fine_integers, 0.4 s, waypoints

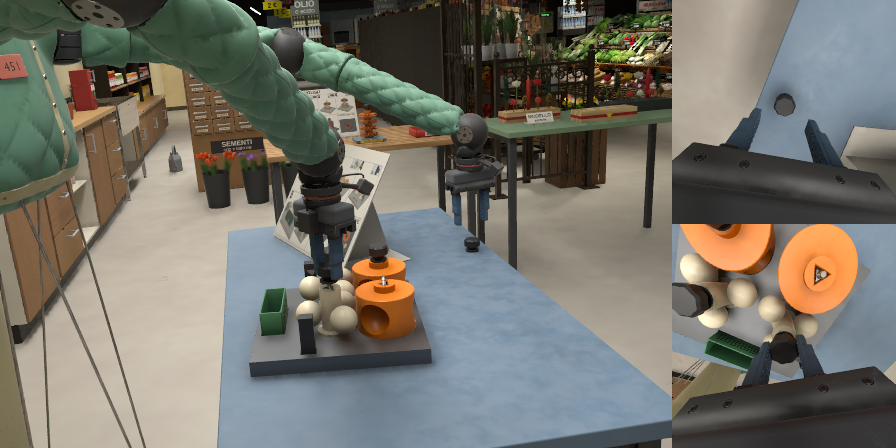R 692 -68 966, 0 0 -100, 75 -66 0, 34. L 970 440 904, 0 0 -100, -89 -46 0, 62. Base. Camera 870 -1137 1354, -14 95 -27, 99 12 -8
69247,-6776,96608,-28631,-12919,11,3425,97018,43975,90355,26858,-16286,10,6214,0,0,0

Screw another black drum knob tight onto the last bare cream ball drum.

69303,-6813,95770,-28633,-12917,1,19,97018,43986,90362,26857,-16286,11,6214,-4,0,-1
